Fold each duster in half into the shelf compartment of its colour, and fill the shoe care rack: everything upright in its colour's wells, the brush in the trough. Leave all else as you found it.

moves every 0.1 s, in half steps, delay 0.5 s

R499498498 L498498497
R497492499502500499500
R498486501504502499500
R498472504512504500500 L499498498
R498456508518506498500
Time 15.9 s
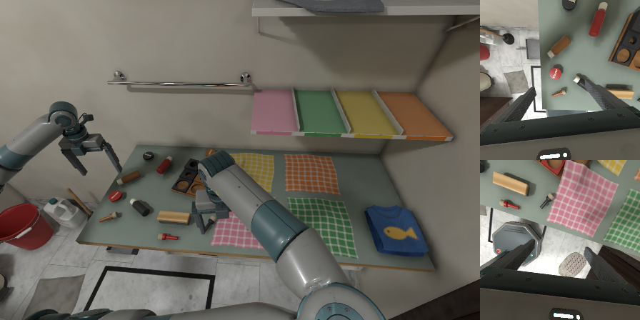C545 R485658333500600500600500508128e530589261 L358662399500600500600500508128e294629355

R499440513522508497500
R498430516527510497500
R499424517529510497500e491482461
R502422518529510497500e490480459
R502420518529510497500
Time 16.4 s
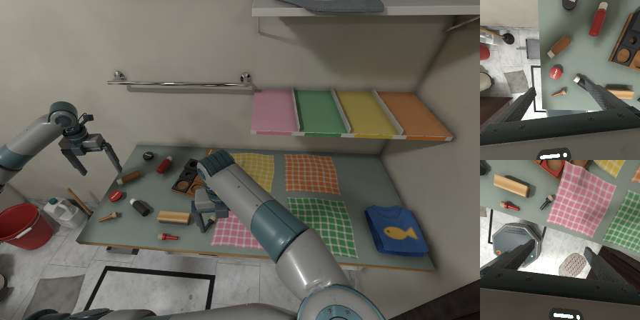C545 R485655334500600504600500507128e529588258 L358662399500600500600500508128e294629355

R501420516529510497500
R499420517529510497500
R501420516529510497500
R502420518531512496500
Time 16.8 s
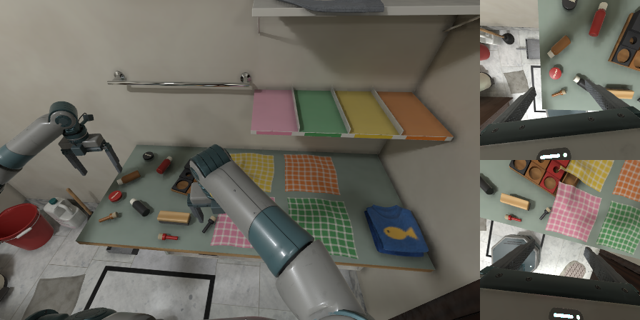C545 R485644337503598519600497501128e528584251 L358662399500600500600500508128e294629355

R502420518531512496500
R499420517531510496500e488486474
R500420514529510497500e487484473
R500420514529510497500
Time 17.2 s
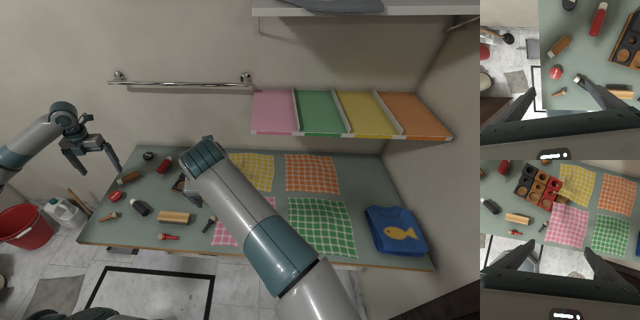C545 R486630340506593536600496495128e526582245 L358662399500600500600500508128e294629355

R498420516529510497500
R501420516531510496500
R502418518531510496500
R503422515529510497500
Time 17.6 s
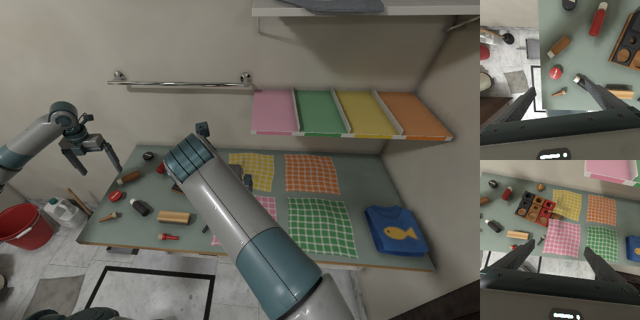C545 R487617344510585551599496487128e524580240 L358662399500600500600500508128e294629355

R502426513528510499500
R499438510523508499500
R499452506518506498500
R498468501
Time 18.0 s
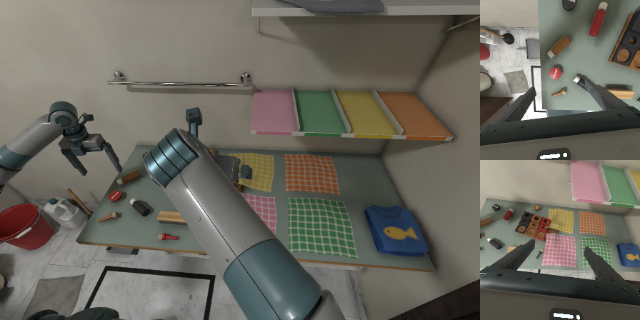C545 R487603347515575564598497480128e522577236 L358662399500600500600500508128e294629355

hold
R499492498
hold
hold
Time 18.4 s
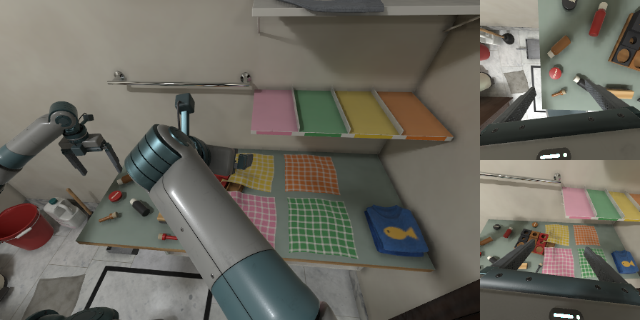C545 R487592350520564574597500475128e521575234 L358662399500600500600500508128e294629355

hold
hold
hold
R495496496
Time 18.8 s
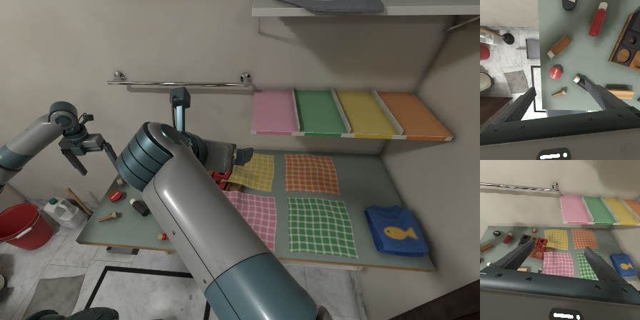C545 R488589350521562576596500474128e520575234 L358662399500600500600500508128e294629355

hold
R497496495
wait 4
R496492498e499490498 L498492497e503494501
R496480498e499480498 L498480497e503482501
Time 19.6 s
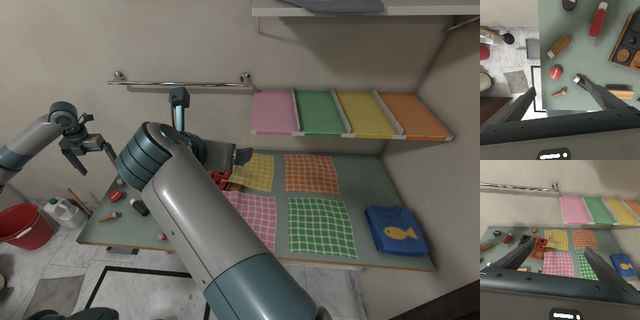C545 R487589350521562576596500474128e520575233 L358662399500600500600500508128e294629355

R498466497e499466498 L498466497e503468501
R498452497e501456502 L499452498e503456501
R498440497e499446503 L499442498e503446501
R498436497e499444503 L499436498e506442501
R498440497e499446503 L498440497e503444501
R498444497e499448503 L498444497e503448501
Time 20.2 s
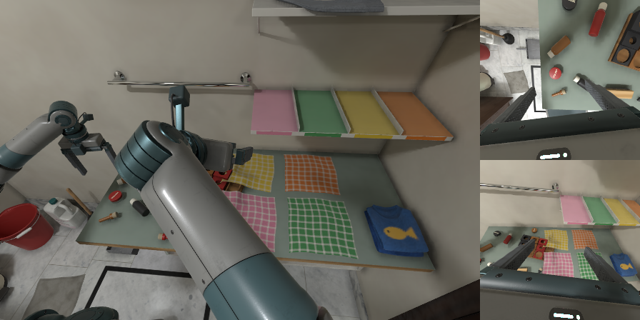C545 R487587350521562576596500474128e520572233 L358661399500600500600500508128e294626355

R496448498e501450502 L498450497e503452501
R496450498e502452503 L499452498e503454501
R496450498e502452503 L499450498e503452501
R498450497e502452503 L499450498e503452501
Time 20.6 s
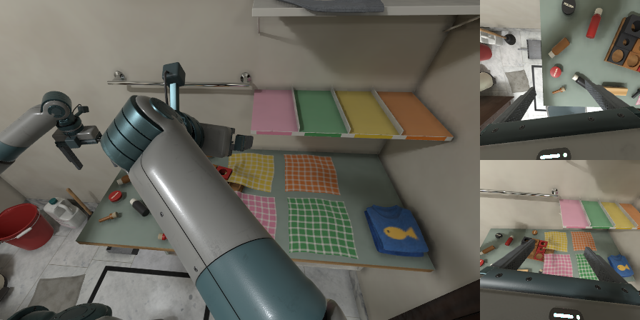C545 R487577350521562576596500474128e519563233 L358651399500600500600500508128e294617355

R498448497e501450502 L498448497e503450501
R498450497e501452502 L498450497e502452499
R498450497e501452502 L498450497e503452501
R498450497e502452503 L496450498e503452501
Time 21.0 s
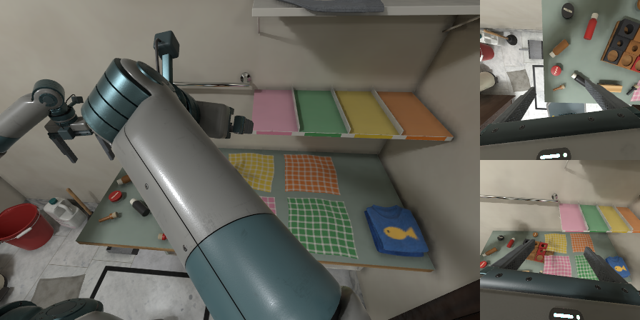C545 R487569350521562576596500474128e519554233 L358642399500600500600500508128e294608355

R499448498e502450503 L497450499e503450501
R498448497e502450503 L499450498e503452501
R498448497e502450503 L498448497e503450501
R498448497e502450503 L498450497e503450501
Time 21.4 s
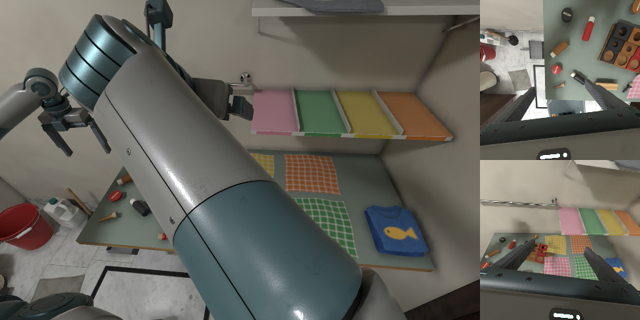C545 R487560350521562576596500474128e519546233 L358634399500600500600500508128e294600355

R496454498e504454502 L498456497e500454500
R496466498e505464504 L498468497e500464500
Re505478504
hold
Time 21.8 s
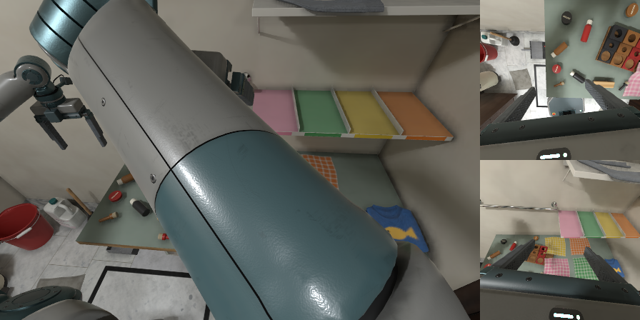C545 R487552350521562576596500474128e519537233 L358625399500600500600500508128e294592355

L499496498
hold
hold
hold
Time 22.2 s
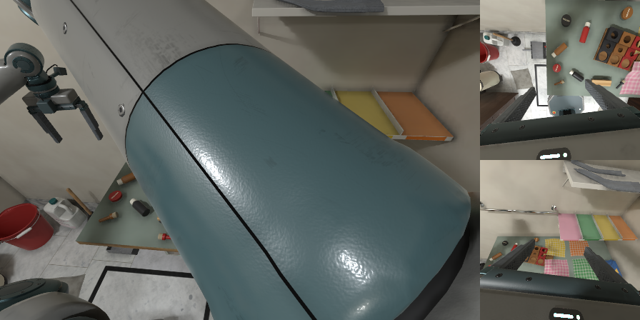C545 R487545350521562576597500474128e520531233 L358619399500600500600500508128e294585355

hold
hold
R494502499502500503500
R489508502502500511500
R482518505500500519500e508512509
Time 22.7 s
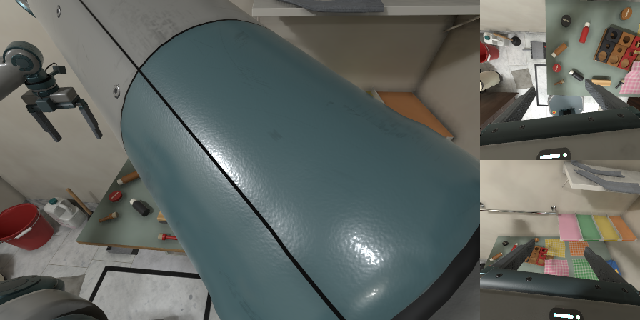C545 R487545350521562576596500474128e520530233 L358618399500600500600500508128e294585355

R473526510499500527500e512514511
R463534513500500536500e514520515
R453540516499500546500e519528518
R444546517497500554500e523536523
R434548520495502565500e524540530
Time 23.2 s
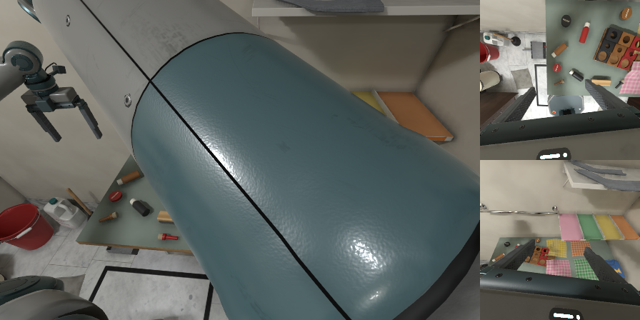C545 R486546350518562576596505474128e521532234 L358618399500600500600500508128e294585355

R422548520492504575500e528548535
R412546519487506583500e528550539
R404542518483506590500e530558542
R397534518477508596500e531562547
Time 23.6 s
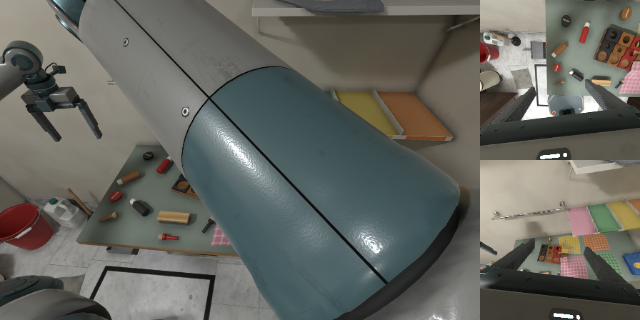C545 R479553353502565576592529473128e523536236 L358618399500600500600500508128e294585355

R394526517472510602500e530568552
R392516518466512609500e527572559
R391506519458512614500e526578564
R394496522450512617500e523580568
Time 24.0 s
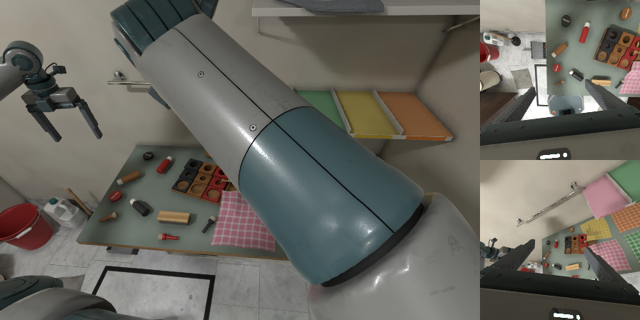C545 R465562357473564572568565467128e528544241 L358618399500600500600500508128e294585355

R401488524439512619500e519582576
R409482529431512620500e514580579
R417480538423512620500e511578582
R427482546416512620500e503578589
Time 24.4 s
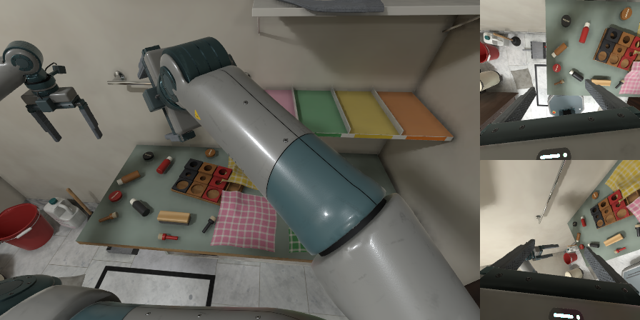C545 R447566361440549563515584449128e533556250 L358618399500600500600500508128e294585355

R435488555408510618500
R442500562402508617500
R448516570397506613500
R450536576391506608500
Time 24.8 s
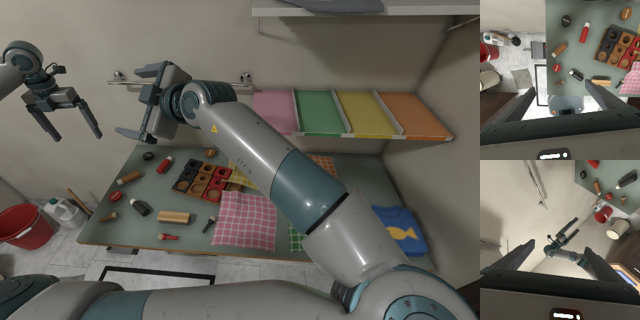C545 R431564366419521555459547422128e535569263 L358618399500600500600500508128e294585355

R449556579388506603500
R446576578386508596500
R443600573385510590500
R437622565384510581500e457546598
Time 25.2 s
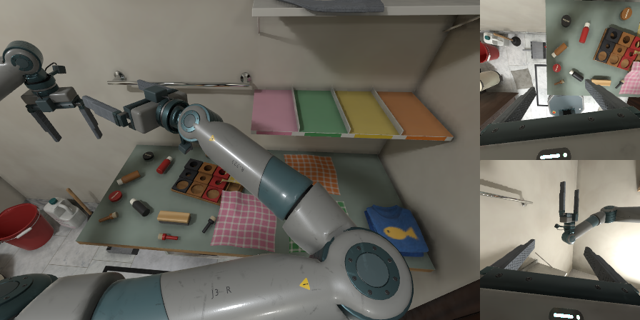C545 R421564377417494555450464421128e534582278 L358618399500600500600500508128e294585355

R434642553385512573500e453542593
R432654538387516565500e452530591
R429664520391520557500e448528589
R430670503395522548500e446524586
